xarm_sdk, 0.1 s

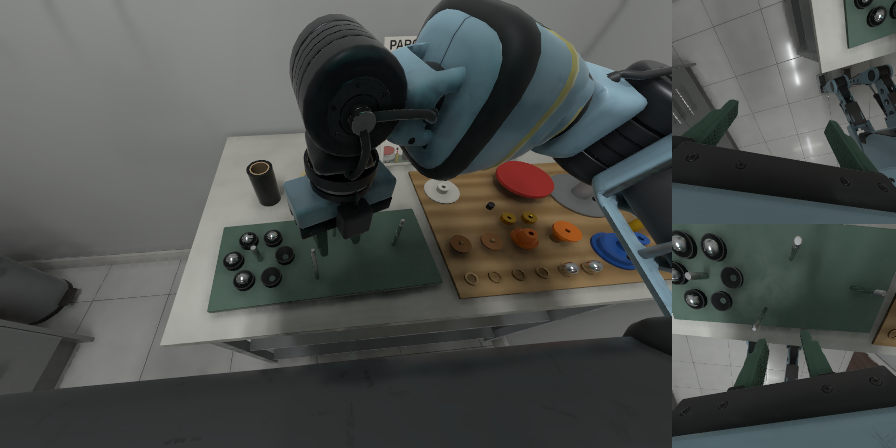R 377 -24 156, 0 1 -100, 34 -94 0, 41. L 304 408 260, 0 0 -100, -48 -88 0, 110. Base. Head -5 54. Camera 207 -6 438, 58 -5 -81, -8 -100 0
right.set_servo_cartesian([377.5, -23.5, 156.1, -179.7, -0.4, 20.0])
right.set_gripper_position(315)
left.set_servo_cartesian([304.1, 407.7, 260.3, -180.0, -0.1, -28.7])
left.set_gripper_position(850)
base.move(0.0, 0.0, 0.0)
head.move(-4.6, 54.4)

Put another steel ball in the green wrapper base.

right.set_servo_cartesian([373.5, -73.3, 155.4, -180.2, 0.0, 16.0])
right.set_gripper_position(292)
left.set_servo_cartesian([303.9, 407.8, 260.3, -179.9, 0.0, -28.7])
base.move(-0.1, -0.1, 0.0)
